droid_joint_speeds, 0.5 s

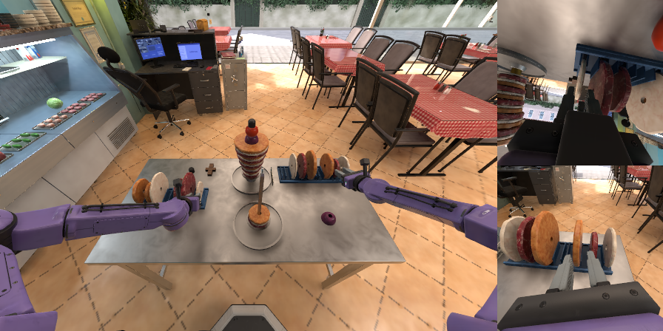R joints 105 64 40 86 -37 13 125, 671 -439 141, 88 9 -46, 19 -97 17, 28. L joints 98 58 50 121 -1 62 84, 549 236 112, 77 1 -64, -1 100 0, 23. Torso joints 779. Base. Head 0 45. Camera 132 0 718, 71 0 -70, 0 -100 0

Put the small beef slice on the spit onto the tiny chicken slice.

[-0.18, -0.26, 0.03, -0.42, 0.42, -0.20, 0.26, 0.70, 0.00, 0.00, 0.00, 0.00, 0.00, 0.00, 0.00, 0.75, 0.000, 0.000, 0.000, 0.000, 0.00, 0.00]
